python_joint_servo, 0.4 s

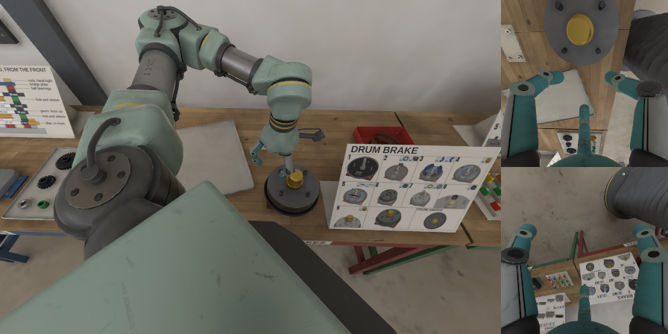R joints -10 122 25 109 -92 110 84, 362 -406 460, 0 0 -100, 0 100 0, 142, tips 0 -82 147, 71 41 147, -71 41 147. L joints 97 59 -101 136 -126 104 -61, 353 263 230, 2 4 -100, -26 -96 -5, 69, tips 0 42 147, 37 -21 147, -36 -21 147. Torso joints 495. Base. Head 48 54. Camera 74 54 681, 39 44 -81, 74 -67 0
right.servo_j([-0.177, 2.134, 0.434, 1.899, -1.599, 1.923, 1.457])
right.gripper.move(0.142)
right.move_thumb(0.000, -0.082, 0.147)
right.move_index(0.071, 0.041, 0.147)
right.move_middle(-0.071, 0.041, 0.147)
left.servo_j([1.685, 1.033, -1.764, 2.374, -2.198, 1.810, -1.064])
left.gripper.move(0.069)
left.move_thumb(0.000, 0.042, 0.147)
left.move_index(0.037, -0.021, 0.147)
left.move_middle(-0.036, -0.021, 0.147)
torso.move(0.495)
base.move(0.000, 0.000, 0.000)
head.move(0.836, 0.942)

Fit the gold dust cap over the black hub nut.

right.servo_j([-0.178, 2.135, 0.435, 1.898, -1.599, 1.922, 1.458])
left.servo_j([1.746, 1.219, -1.772, 2.515, -2.183, 1.865, -1.139])
left.gripper.move(0.068)
